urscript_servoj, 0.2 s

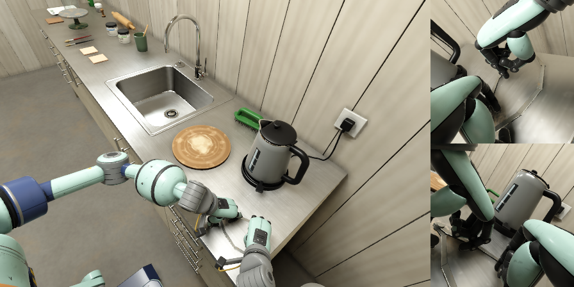R joints 81 51 -89 110 -139 36 -127, 615 -115 19, 30 24 -92, 80 46 38, 0, tips 21 44 80, 18 45 124, 6 44 74, -10 40 66. L joints 67 15 -65 98 42 -87 47, 563 -41 0, -4 3 -100, -92 39 5, 17, tips 17 -24 106, 17 -69 108, 6 -44 75, -10 -40 66. Torso joints 351. Camera 326 -222 697, 47 49 -73, 77 -64 6
servoj([1.4101, 0.8837, -1.5594, 1.9161, -2.4327, 0.6362, -2.2183]) # right
rq_move(255) # right
set_thumb([0.021, 0.044, 0.080]) # right
set_index([0.018, 0.045, 0.124]) # right
set_middle([0.006, 0.044, 0.074]) # right
set_ring([-0.010, 0.040, 0.066]) # right
servoj([1.1680, 0.2588, -1.1392, 1.7080, 0.7354, -1.5252, 0.8173]) # left
rq_move(209) # left
set_thumb([0.017, -0.024, 0.106]) # left
set_index([0.017, -0.069, 0.108]) # left
set_middle([0.006, -0.044, 0.075]) # left
set_ring([-0.010, -0.040, 0.066]) # left
set_torso([0.351])

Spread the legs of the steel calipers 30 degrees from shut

servoj([1.3912, 0.8828, -1.5581, 1.9102, -2.4522, 0.6262, -2.2131]) # right
set_thumb([0.022, 0.045, 0.080]) # right
set_index([0.017, 0.047, 0.124]) # right
set_middle([0.006, 0.044, 0.075]) # right
servoj([1.1550, 0.2596, -1.1460, 1.7051, 0.7229, -1.5141, 0.8177]) # left
set_middle([0.007, -0.044, 0.074]) # left
